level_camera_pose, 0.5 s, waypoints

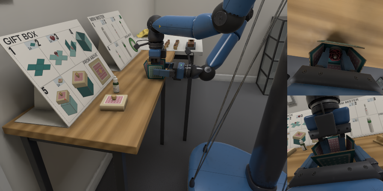R 59 313 895, -97 -4 22, 23 0 97, 94. L 52 338 896, 1 100 1, 23 -1 97, 37. Base. Camera 354, -1 45 89, 100 2 0
R515578474403496522523500597094 L513585474501600501523499597037 B500500500

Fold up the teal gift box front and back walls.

L513581474501600501523499597031
